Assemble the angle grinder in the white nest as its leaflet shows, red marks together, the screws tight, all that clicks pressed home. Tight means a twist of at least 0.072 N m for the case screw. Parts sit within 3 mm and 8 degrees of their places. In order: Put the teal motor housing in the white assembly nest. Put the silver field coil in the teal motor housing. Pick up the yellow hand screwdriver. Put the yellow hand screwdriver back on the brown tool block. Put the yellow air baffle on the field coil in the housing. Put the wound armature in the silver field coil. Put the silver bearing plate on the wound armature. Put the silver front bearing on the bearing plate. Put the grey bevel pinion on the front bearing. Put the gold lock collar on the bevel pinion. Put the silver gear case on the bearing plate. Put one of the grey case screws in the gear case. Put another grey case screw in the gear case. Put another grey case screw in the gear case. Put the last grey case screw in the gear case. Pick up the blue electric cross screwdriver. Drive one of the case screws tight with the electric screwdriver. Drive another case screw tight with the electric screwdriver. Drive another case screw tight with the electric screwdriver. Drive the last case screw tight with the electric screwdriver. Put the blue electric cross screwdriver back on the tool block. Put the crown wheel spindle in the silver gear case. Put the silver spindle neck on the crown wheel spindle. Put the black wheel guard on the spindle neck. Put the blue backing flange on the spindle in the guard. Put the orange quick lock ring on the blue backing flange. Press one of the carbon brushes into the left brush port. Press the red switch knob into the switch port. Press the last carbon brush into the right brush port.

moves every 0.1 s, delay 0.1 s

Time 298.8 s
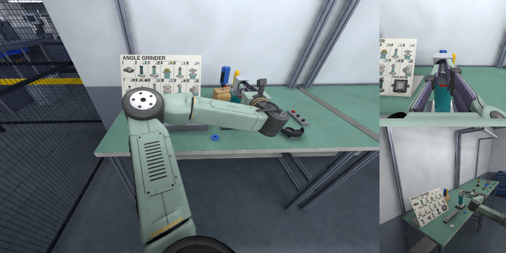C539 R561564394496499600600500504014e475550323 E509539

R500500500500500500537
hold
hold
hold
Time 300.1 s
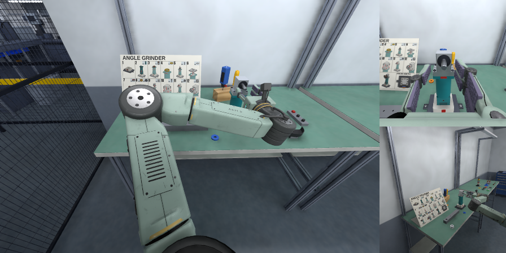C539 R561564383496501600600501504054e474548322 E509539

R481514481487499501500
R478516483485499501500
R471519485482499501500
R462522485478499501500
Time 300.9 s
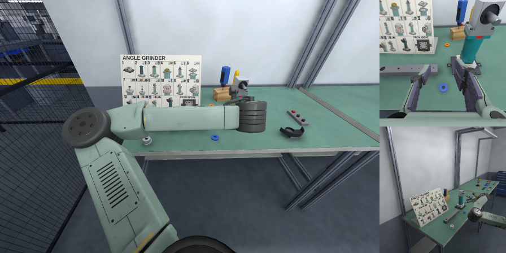C539 R532581369494554584600504505054e449556309 E509539

R441521499476499499500
R443519501478498498500
R442518502479498498500
R442518502479498499500
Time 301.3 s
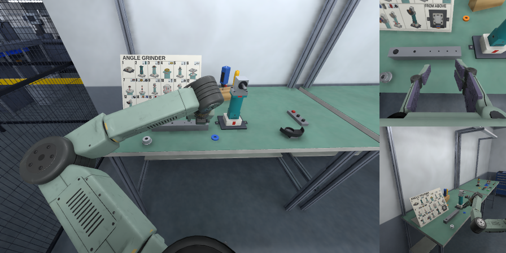C539 R507589369494579561600503505054e434565295 E509539

R443516502480498499500
R442516501480497498500
R442516500480497498500
R443516498481497498500e495491487
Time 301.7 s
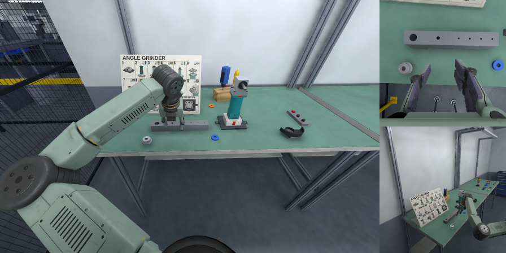C539 R481597369496594534600501507054e427570286 E509539

R446515497483497498500e496480486
R448513497484497499500e500479491
R456511497486497499500e502486498
R467509497489498499500e503487500
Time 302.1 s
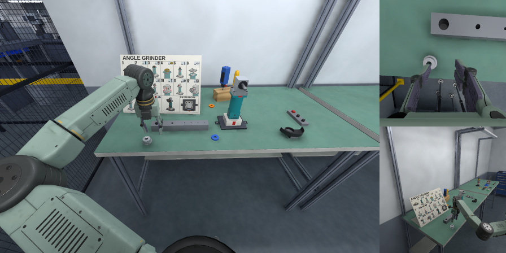C539 R458603367499600509599500511054e426565281 E509539

R479506498493499500500e503488500
R491502499e502493500
hold
hold
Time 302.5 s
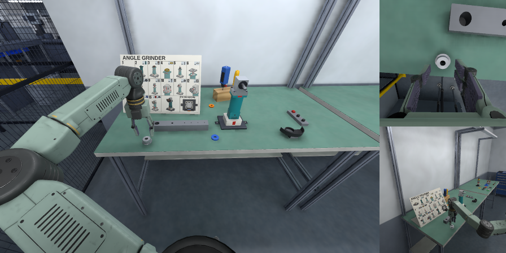C539 R451605366500600500599500512054e427561281 E509539

hold
R500511501500499500500
R500522501
R500525501
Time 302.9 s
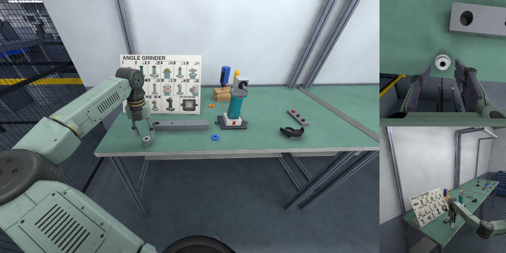C539 R451608367500600500599500513054e427562281 E509539

R500520501
R500512500
hold
hold
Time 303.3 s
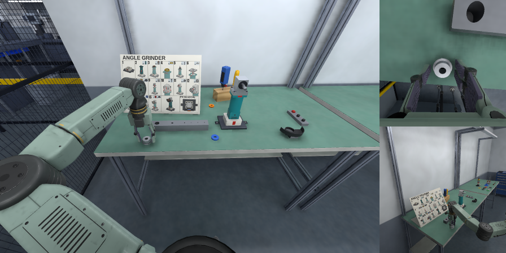C539 R451615367500600500599500513054e426566281 E509539

hold
R500500500500500500460
R500500500500500500460
R500500500500500500460
R500500500500500500460
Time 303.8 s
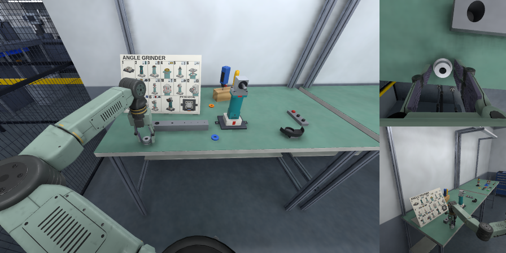C539 R451615367500600500599500513047e426566281 E509539

R500500500500500500461
hold
hold
hold
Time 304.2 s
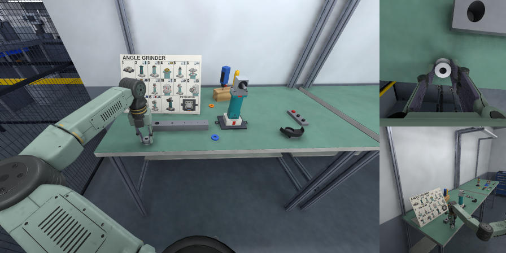C539 R451615367500600500599500513034e426566280 E509539

hold
hold
R501495500
R503487501501500500500
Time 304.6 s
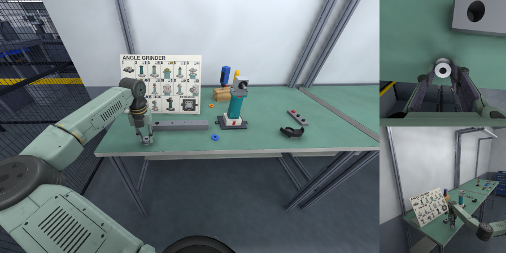C539 R451615367500600500599500513034e426566281 E509539

R510482502505502499500
R520483504509504498500
R531484505514505498500
R541483506518505498500
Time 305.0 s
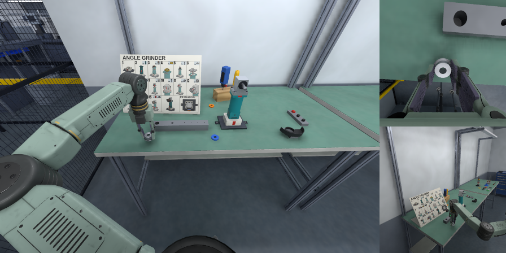C539 R457608368501599510600498509034e425564278 E509539

R547481505521506498500
R552480504523506498500
R554479503524505498500
R556479502525505498500e498506498
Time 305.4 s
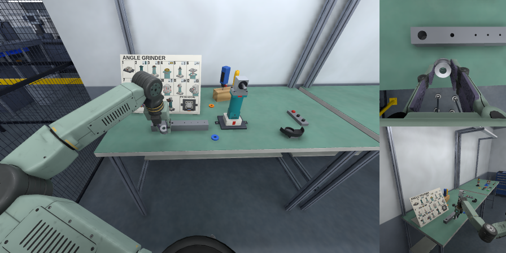C539 R475601370504593537600496501034e424563274 E509539

R557479501525504498500
R555480501524502499500
R556479500523501499500
R557478500523500499500
